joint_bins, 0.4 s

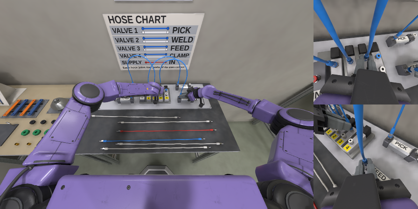R joints 84 51 72 85 -56 -28 -31, 635 -188 86, 46 56 -69, 78 -63 1, 13. L joints 93 5 54 65 -115 -36 85, 697 -25 91, 69 -24 -69, -33 -94 0, 13. Torso joints 829. Base. Head 0 54. Camera 121 0 685, 58 0 -81, 0 -100 0

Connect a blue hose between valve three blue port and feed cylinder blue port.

123 126 129 124 131 130 122 0 124 125 126 122 129 131 125 0 128 128 128 128 128 128
